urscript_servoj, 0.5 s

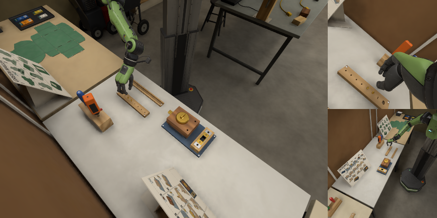R joints -27 48 105 -61 82, 338 -479 124, 4 -7 -100, 60 -79 8, 21, tips 15 28 124, 23 63 126, 6 63 125, -10 40 66. Torso joints 937. Base. Camera 928 -480 806, -51 18 -84, 32 95 1
servoj([-0.4774, 0.8387, 1.8251, -1.0579, 1.4300])
rq_move(200)
set_thumb([0.015, 0.028, 0.124])
set_index([0.023, 0.063, 0.126])
set_middle([0.006, 0.063, 0.125])
set_ring([-0.010, 0.040, 0.066])
set_torso([0.937])
set_base([0.000, 0.000, 0.0000])

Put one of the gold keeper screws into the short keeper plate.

servoj([-0.4455, 0.7865, 1.8097, -1.1171, 1.4567])
rq_move(217)
set_thumb([0.015, 0.032, 0.124])
set_index([0.023, 0.061, 0.126])
set_middle([0.006, 0.061, 0.125])
set_ring([-0.010, 0.041, 0.066])
set_base([0.000, 0.000, -0.0005])
